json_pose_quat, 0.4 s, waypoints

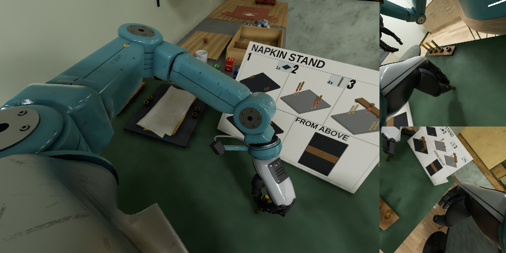R 475 -228 167, 0 0 -100, 76 65 0, 30, tips 15 25 124, 21 69 126, 4 70 125. L 385 89 56, 0 0 -100, 9 100 0, 1, tips 16 -36 124, 21 -49 124, 4 -56 126. Base. Head 52 46. Camera 153 64 479, 43 55 -72, 79 -62 0
{"right": {"position": [0.475, -0.228, 0.167], "rotation": [0.002, 0.420, 0.908, 0.002], "gripper": 0.030, "thumb": [0.015, 0.025, 0.124], "index": [0.021, 0.069, 0.126], "middle": [0.004, 0.070, 0.125]}, "left": {"position": [0.385, 0.089, 0.056], "rotation": [0.002, -0.046, -0.999, -0.002], "gripper": 0.001, "thumb": [0.016, -0.036, 0.124], "index": [0.021, -0.049, 0.124], "middle": [0.004, -0.056, 0.126]}, "base": [0.000, 0.000, 0.000], "head": [0.907, 0.799]}

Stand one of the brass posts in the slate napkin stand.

{"right": {"thumb": [0.015, 0.024, 0.124]}, "left": {"position": [0.386, 0.089, 0.101], "gripper": 0.000, "thumb": [0.016, -0.044, 0.121], "index": [0.021, -0.047, 0.124], "middle": [0.004, -0.050, 0.123]}, "head": [0.905, 0.799]}
